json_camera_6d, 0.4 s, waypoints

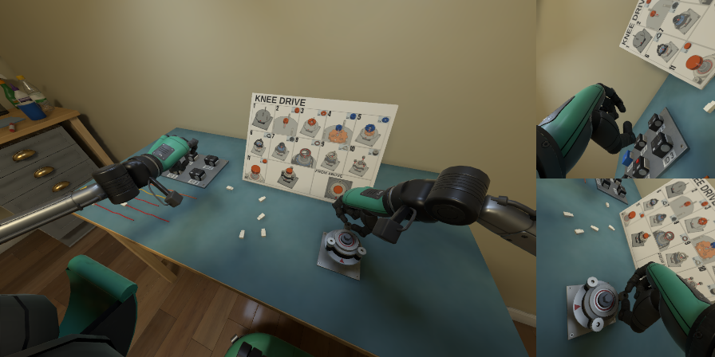R 193 114 430, 5 74 67, -50 -56 66, 3, tips 15 33 107, 18 59 106, 7 43 65, -10 42 57, -21 41 52. L -239 -65 549, -5 4 100, -49 87 -6, 9, tips 18 -30 107, 18 -64 108, 6 -44 74, -10 -40 66, -22 -39 59. Base. Head 22 36. Camera 453, -5 -74 -68
{"right": {"position": [0.193, 0.114, 0.430], "rotation": [-0.863, 0.367, -0.347, -0.503, -0.557, 0.661], "gripper": 0.003, "thumb": [0.015, 0.033, 0.107], "index": [0.018, 0.059, 0.106], "middle": [0.007, 0.043, 0.065], "ring": [-0.010, 0.042, 0.057], "little": [-0.021, 0.041, 0.052]}, "left": {"position": [-0.239, -0.065, 0.549], "rotation": [0.871, 0.491, 0.020, -0.489, 0.870, -0.061], "gripper": 0.009, "thumb": [0.018, -0.030, 0.107], "index": [0.018, -0.064, 0.108], "middle": [0.006, -0.044, 0.074], "ring": [-0.010, -0.040, 0.066], "little": [-0.022, -0.039, 0.059]}, "base": [0.000, 0.000, 0.000], "head": [0.384, 0.627]}

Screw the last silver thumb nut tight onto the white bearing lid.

{"right": {"position": [0.188, 0.117, 0.430], "rotation": [-0.786, 0.440, -0.434, -0.616, -0.503, 0.606], "gripper": 0.005, "thumb": [0.015, 0.032, 0.107], "index": [0.018, 0.060, 0.106], "middle": [0.007, 0.043, 0.067], "ring": [-0.010, 0.041, 0.058], "little": [-0.021, 0.041, 0.054]}, "left": {"position": [-0.240, -0.065, 0.549], "rotation": [0.871, 0.491, 0.020, -0.489, 0.870, -0.061], "gripper": 0.009, "thumb": [0.018, -0.030, 0.107], "index": [0.018, -0.064, 0.108], "middle": [0.006, -0.044, 0.074], "ring": [-0.010, -0.041, 0.065], "little": [-0.021, -0.039, 0.059]}, "base": [0.000, 0.000, 0.000], "head": [0.383, 0.627]}
